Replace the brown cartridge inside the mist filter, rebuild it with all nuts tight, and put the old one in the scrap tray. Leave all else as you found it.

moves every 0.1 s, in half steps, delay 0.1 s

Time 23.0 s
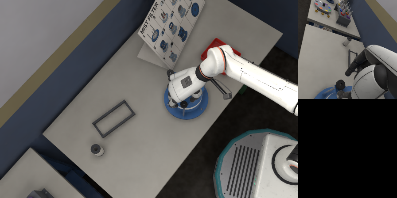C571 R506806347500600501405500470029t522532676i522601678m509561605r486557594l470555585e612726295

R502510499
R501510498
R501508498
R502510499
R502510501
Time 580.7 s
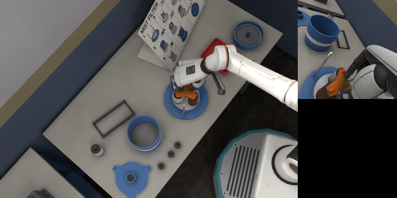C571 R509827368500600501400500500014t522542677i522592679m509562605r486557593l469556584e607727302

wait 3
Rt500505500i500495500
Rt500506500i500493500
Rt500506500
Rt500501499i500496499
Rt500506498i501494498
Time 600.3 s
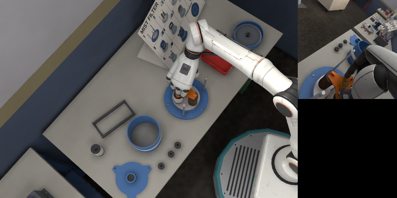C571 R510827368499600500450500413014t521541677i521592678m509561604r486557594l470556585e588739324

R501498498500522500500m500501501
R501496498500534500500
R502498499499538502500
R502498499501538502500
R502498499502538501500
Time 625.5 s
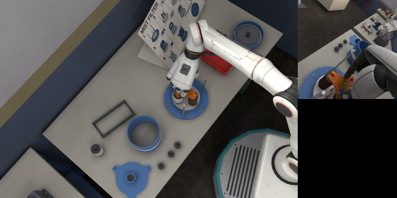C571 R510827368499600500450500413015t522541676i522593678m509562595r486558585l469557577e588739324

Rm500500507r500499507l501499506
Rm500500507r500500503
Rr500500502
Rm500500502
hold
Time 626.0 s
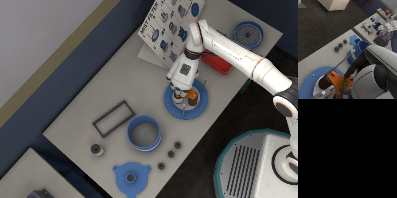C571 R510827368499600500450500413015t521541676i522593678m509561605r486557593l470555584e588739324

hold
R501498498500504500500
R501498498500520500500
R502498499500534500500
R504498499499538502500
R502498499501538502500
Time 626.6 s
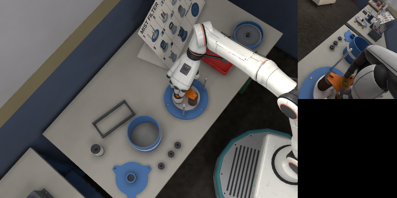C571 R510827368499600500433499426015t521541676i522593678m509561605r486557593l470555584e592736321

R502496499501538502500
R502496499501538502500
R502498499501538502500
R502498499499538502500
R502498499499538502500
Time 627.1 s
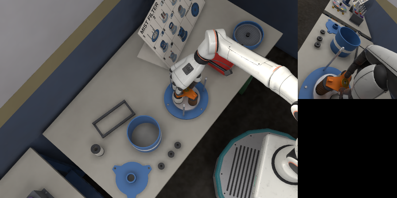C571 R509827368499600500411499454015t521541676i522593678m509561605r486557593l470555584e599731313

R502498499502538501500
R503498497502538501500
R503496497501538502500
R502498499501538502500
R501498498502536501500
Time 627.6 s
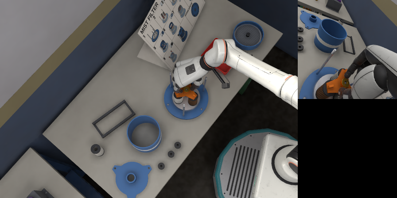C571 R509827368499600500401499490015t521541676i522593678m509561605r486557593l470555584e605728304

R501498498502524501500
hold
hold
hold
hold
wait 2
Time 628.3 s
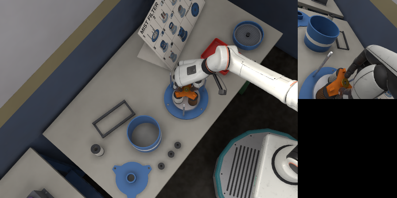C571 R509827368498600501400498500015t521541676i522593678m509561605r486557593l470555584e607727301

Rt500503501i500495500
hold
Rt500504500i500494500
Rt500506500i501494500
Rt500506500i500499500
Rt500503499i500496499
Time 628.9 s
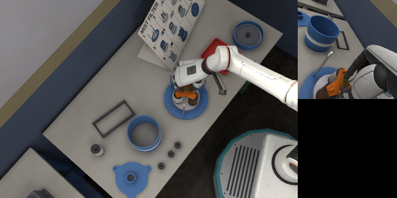C571 R509827368498600501400498500009t522545678i522588679m509561605r486557593l470555584e607727301

Rt501507497i501493497m500500497r500500498l501500498
Rt501510496i502489496m500500495r500500496l501501496
Rr500500496
Rm500500495r500500496l501501496
Rm500500496r500501496l501501497
Rm500500496r500501496l500501497
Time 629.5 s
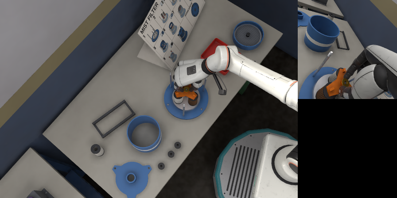C571 R509827368498600501400498500008t522545676i523586678m509562599r486557588l470557579e607727302

Rm500500496r500501496l500501497
Rm500500496r500501496l500501497
Rm500500496r500501496l500501497
Rm500500496r500501496l500501497
hold
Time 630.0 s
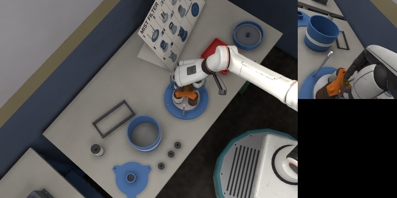C571 R509827368498600501400498500008t522545676i523586678m509562593r486559582l470559574e607727301

Rm500501497r499502498l500501498
hold
hold
hold
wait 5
R501498498500494500500
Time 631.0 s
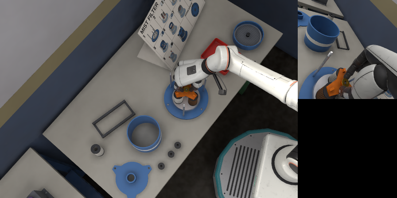C571 R509827368498600501400498500008t522545676i523586678m509563589r485560580l469560572e607727301

R501498498500480500500
R502498499500468500500
R502496501500462500500
R502498501500462500500
R500498500498464499500
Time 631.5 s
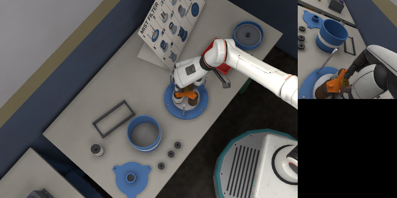C571 R509827368498600501404498472008t522545676i523586678m509563589r485560580l469560572e603729308

R501498498499464498500
R502498499501462498500
R502498501500462500500
R502498501498462499500
R500498500499462498500
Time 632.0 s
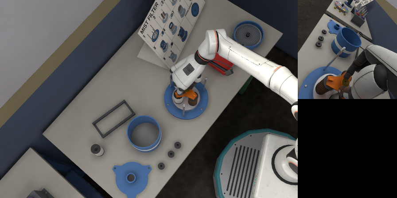C571 R510827368498600501420499439008t522545676i523586678m509563589r485560580l469560572e596733316

R500498500499462498500
R502498501499462498500
R502498499501462498500
R501498498501464498500
R500498500499478498500
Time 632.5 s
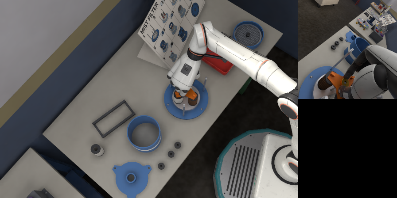C571 R510827368498600501447500415008t523545676i523586678m509563589r485560580l469560572e589738323

R500498500498492499500t499510498m500501500r500501499
hold
hold
R502498499500500500500
hold
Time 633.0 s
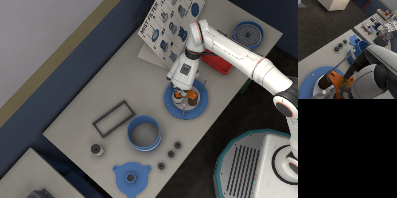C571 R510827368498600500450499413009t523545677i523586678m510564589r486561579l469560572e588739324

R501496498
hold
R501496498
R502494499
hold
R501498498
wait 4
R502498499t498510497
hold
hold
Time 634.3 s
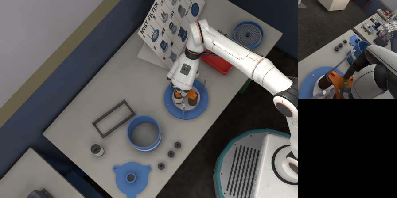C571 R510827368498600500450499413009t522545677i523586678m510564589r486561579l469560572e588739324

hold
Rt501510498
hold
R501498498
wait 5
Rt500506498i500494498
Rt500501500i500499500
Rt500499500i500501500
Rt500499500i500502500
Rt500498500i500502500
Rt500498500i500503500
Rt500497500
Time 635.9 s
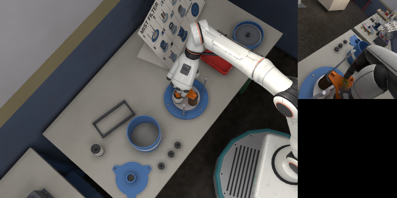C571 R510827368498600500450499413013t522542677i523589678m510564589r486561579l469560572e588739324

Rt500497500m500500503r500499502l500499502
Rt500498500i499501500m500497506r500498506l500498505
Ri499501500m500496508r500498505l502496506
Rt500501499i499501500m499499509r500498509l501499506
Rr500500506l500499503
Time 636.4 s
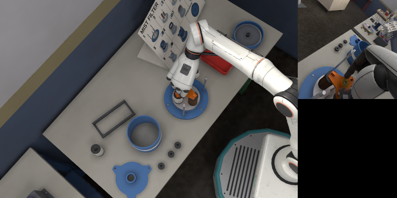C571 R510827368498600500450499413015t522540677i522592678m509560597r486558586l470556578e588739324

Rm500500505r500501505l500500502
Rm500500503r500500503l500500502
Rm500500503r500498504l501500502
Rm500501503r500499502l500500502
Rr500499502l500500502
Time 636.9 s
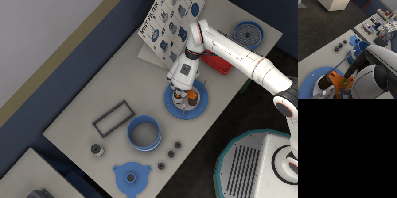C571 R510827368498600500450499413015t522541676i522593678m509561604r486557593l469556582e588739324

Rm500501502l500500502
hold
Rl501499501
R502498499500506500500l501499501
R502498499500522500500
R502498499500534500500
R502498499499538502500
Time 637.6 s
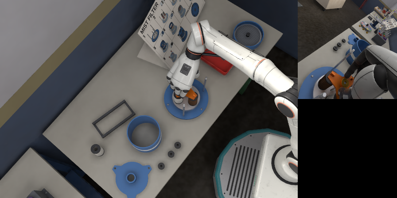C571 R510827368499600500441499419015t522541676i522593678m509562605r486557594l470555584e591737322

R502498499501538502500
R502498499501538502500
R502496499501538502500
R502498499502538501500
R502498499500538500500
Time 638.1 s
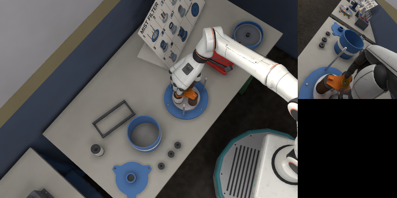C571 R510827368499600501416499446015t522541676i522593678m509562605r486557594l470555584e598732314

R503498497499538502500
R502498499501538502500
R502498499502538501500
R501498498502536501500
R501498496501536502500
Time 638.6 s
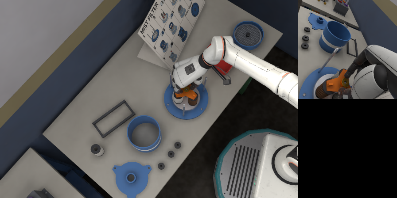C571 R510827368499600500402499479015t522541676i522593678m509562605r486557594l470555584e604728306

R501498496501536502500
R501498498502524501500
hold
hold
hold
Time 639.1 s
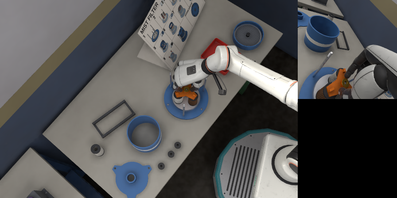C571 R509827368499600501400499500015t522541676i522593678m509562605r486557594l470555584e607727301

hold
hold
R502498501
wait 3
Rt500503500i500495500
hold
Ri500495500
Rt500503500i501495500
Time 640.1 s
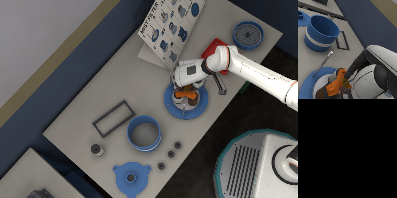C571 R509827368498600501400499500010t522543676i522588678m509562605r486557594l470555584e607727301

Ri500499500
Rt499499500i500498499
Rt500503499i501495498m500500499r500500498l500500499
Rt500507498i501491497m500499495r500500496l501500496
Rt501509498i502490497r500500496
Rm500500495r500500496l501501496
Rm500500495r500500496l501501496
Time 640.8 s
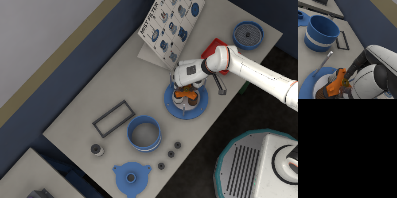C571 R509827368499600501400499500008t522545676i523587678m509561600r486557590l470556580e607727301

Rr500500496
Rm500500496r500501496l500501497
Rm500500496r500501496l500501497
hold
Rm500500496r500501496l500501497
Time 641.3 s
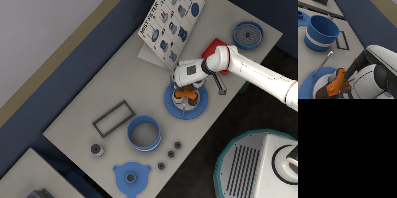C571 R509827368499600501400499500008t522545676i523587678m510562594r486557584l470557575e607727301

hold
Rm500501497r499501497l500501498
hold
Rm500502498r499502499l500501499
hold
hold
Rr500502499
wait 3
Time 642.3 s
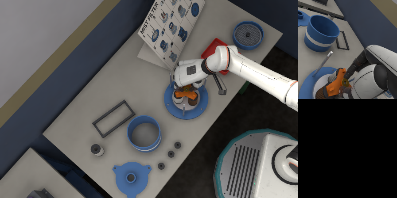C571 R509827368499600501400499500010t522545676i523587678m510564589r486561579l469559572e607727301

R501498498500492500500
R501498498500478500500
R502498499500468500500
R502498501500464500500
R500498500500462500500
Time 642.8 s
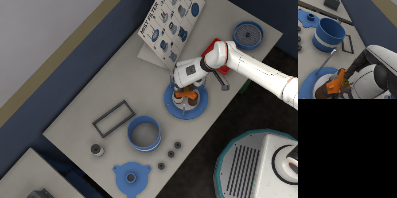C571 R509827368498600502402499478010t522545676i523586678m510564589r486561579l469559572e604729306

R502500501500462500500
R502498501498462499500
R500498500498462499500
R500500500498464499500
R502498501499464498500
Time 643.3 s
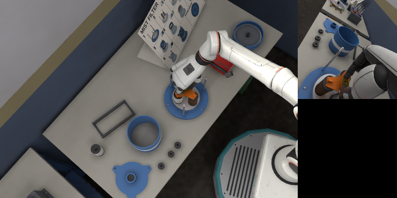C571 R509827368497600501417498445010t522544676i523586678m510564589r486561579l469559572e597732315

R502498501501462498500
R500500500500462500500
R500498500498462499500
R500498500499462498500
R500500500501464498500
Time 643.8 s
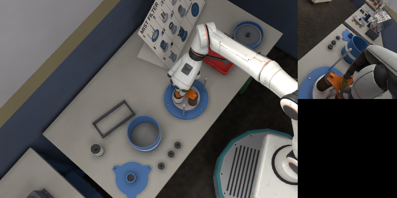C571 R510827368497600501442499419010t523544676i523586678m510564589r486561579l469559572e590737322

R502500501501478498500
hold
hold
R502498499500500500500
hold
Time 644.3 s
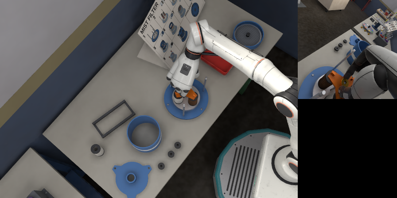C571 R510827368498600501450499413010t523544676i523586678m510564589r486561579l469559572e588739324

R502496501
hold
Rt499508498
R502498499
hold
hold
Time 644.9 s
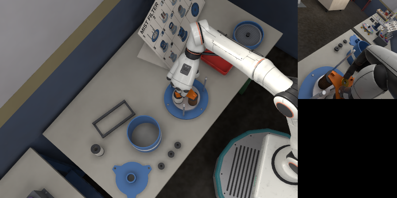C571 R510827368498600501450499413009t522545676i523586678m510564589r486561579l469559572e588739324

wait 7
R500498500
hold
hold
hold
hold
R502498501
hold
hold
R502498499t500504499i500495499
Rt500501500i500499500
Rt500499500i500501500
Rt500498500i500501500
Rt500498500i500502500
Rt500498500
Rt500499500
Ri500502500m500500503r500499502l500499502
Rt500499500i499502500m500496506r500495505l501496504
